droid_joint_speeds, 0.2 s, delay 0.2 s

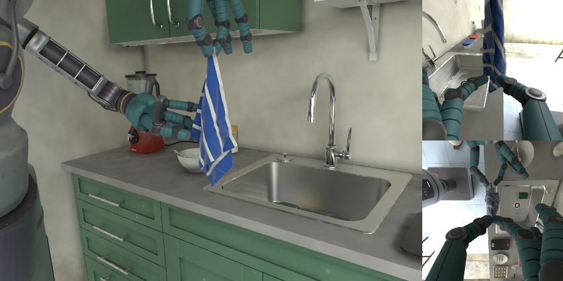R joints -30 29 -11 80 -14 78 24, 684 -47 1365, 1 0 -100, 100 -1 1, 0, tips 0 -14 232, 37 125 232, 0 12 236, -37 124 232. L joints 45 52 35 102 33 49 -40, 678 55 1116, 11 -95 -31, -99 -11 0, 22, tips 0 27 232, 37 -164 206, 0 -24 234, -37 -164 207. Torso joints 197. Camera -82 -665 1332, 75 62 -23, 63 -78 -4

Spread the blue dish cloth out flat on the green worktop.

[0.00, 0.00, 0.00, 0.00, 0.00, 0.00, 0.00, 1.00, 0.000, 0.000, 0.000, 0.000, 0.000, 0.000, 0.000, 0.000, 0.000, 0.000, 0.000, 0.000, 0.00, 0.00, 0.01, 0.02, 0.01, -0.01, -0.01, 0.89, 0.000, 0.000, 0.000, 0.000, 0.000, 0.000, 0.000, 0.000, 0.000, 0.000, 0.000, 0.000, 0.000]
